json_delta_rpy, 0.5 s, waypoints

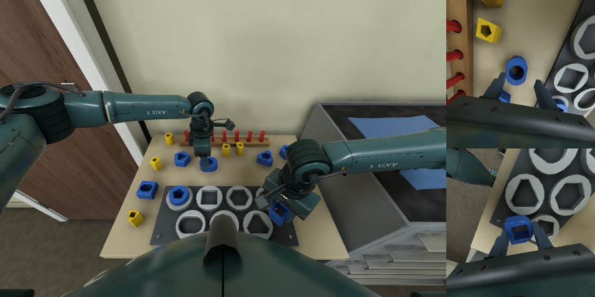R 302 -152 67, 0 -2 -100, 74 68 -1, 46. L 489 60 61, -1 -1 -100, -100 -2 1, 60. Base. Head 0 46. Camera 110 0 504, 70 0 -72, 0 -100 0

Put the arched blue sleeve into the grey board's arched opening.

{"right": {"position": {"x": -13.0, "y": 120.4, "z": -3.3}, "rotation": {"roll": 0.2, "pitch": -0.3, "yaw": -35.9}, "grip": 0.34}, "left": {"position": {"x": 10.7, "y": -6.6, "z": -9.4}, "rotation": {"roll": 0.0, "pitch": -0.3, "yaw": 7.0}}, "base": {"forward": -0.3, "left": -0.2, "turn_left": 0.0}}
